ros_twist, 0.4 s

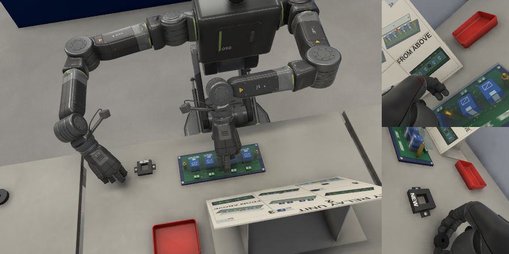R 493 -486 17, -1 0 -100, 76 64 -1, 22, tips 15 27 125, 24 64 125, 7 64 125, -10 40 65, -21 39 59. L 515 -146 57, 0 0 -100, -100 0 0, 67, tips 15 -6 124, 24 -88 125, 7 -88 126, -10 -41 63, -22 -40 57. Base. Camera 940 -235 923, -54 1 -84, 14 99 -8

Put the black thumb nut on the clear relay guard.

right_twist: {linear: {x: 0.002, y: 0.003, z: 0.050}, angular: {x: 0.01, y: -0.03, z: 0.04}}
right_gripper: {position: 0.005}
right_thumb: {thumb_x: 0.002, thumb_y: 0.017, thumb_z: -0.005}
right_index: {index_x: -0.001, index_y: -0.012, index_z: -0.003}
right_middle: {middle_x: 0.000, middle_y: -0.010, middle_z: -0.005}
right_ring: {ring_x: 0.000, ring_y: 0.000, ring_z: -0.009}
right_little: {little_x: 0.003, little_y: -0.001, little_z: -0.007}
left_twist: {linear: {x: 0.001, y: 0.008, z: 0.049}, angular: {x: 0.00, y: 0.00, z: 0.00}}
left_gripper: {position: 0.067}
left_thumb: {thumb_x: 0.000, thumb_y: 0.000, thumb_z: 0.000}
left_index: {index_x: 0.000, index_y: 0.000, index_z: 0.000}
left_middle: {middle_x: 0.000, middle_y: 0.000, middle_z: 0.000}
left_ring: {ring_x: 0.000, ring_y: 0.000, ring_z: 0.007}
left_little: {little_x: 0.001, little_y: 0.001, little_z: 0.004}
cmd_vel: {linear: {x: 0.000, y: 0.000}, angular: {z: 0.000}}
